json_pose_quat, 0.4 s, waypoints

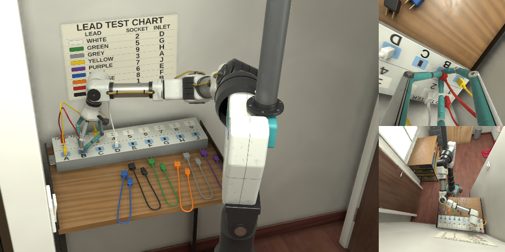R 568 -560 886, 24 8 -97, 91 34 25, 9, tips 0 -5 195, 12 5 198, -14 6 198. Base. Camera 118 1087 2116, 2 -83 -56, -100 -5 3
{"arm": {"position": [0.568, -0.560, 0.886], "rotation": [0.076, 0.565, 0.815, 0.101], "gripper": 0.009, "thumb": [0.000, -0.005, 0.195], "index": [0.012, 0.005, 0.198], "middle": [-0.014, 0.006, 0.198]}, "base": [0.000, 0.000, 0.000]}

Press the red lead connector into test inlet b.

{"arm": {"position": [0.568, -0.562, 0.888], "rotation": [0.071, 0.564, 0.817, 0.098], "gripper": 0.027, "thumb": [0.000, 0.012, 0.188], "index": [-0.022, -0.013, 0.181], "middle": [0.020, -0.011, 0.182]}, "base": [0.000, -0.001, 0.000]}
